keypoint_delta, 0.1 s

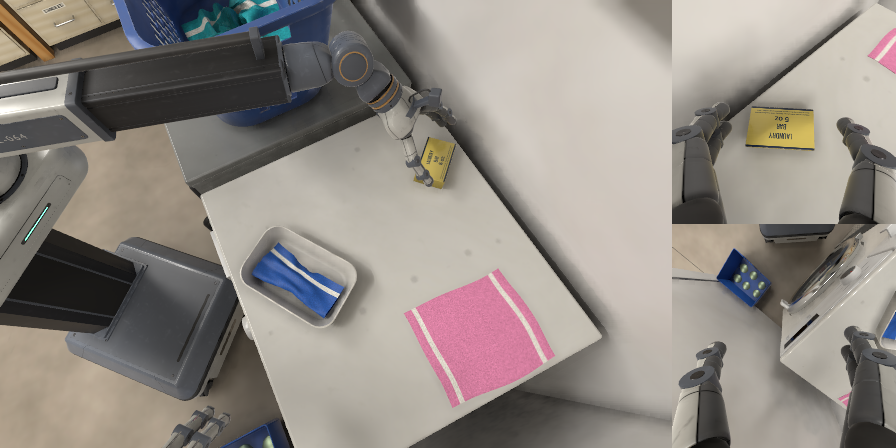R -214 484 -139, 0 100 0, 33 0 95, 126, tips 0 -75 146, 12 74 147, -12 74 147. L 151 586 378, 65 73 -21, -34 4 -94, 119, tips 0 69 145, 12 -67 147, -12 -68 147. Camera 1508, -7 93 36, 100 7 0

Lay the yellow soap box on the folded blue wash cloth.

R500500500500500500500500500 L503502504505496500500499502t500500500i500500500m500500500
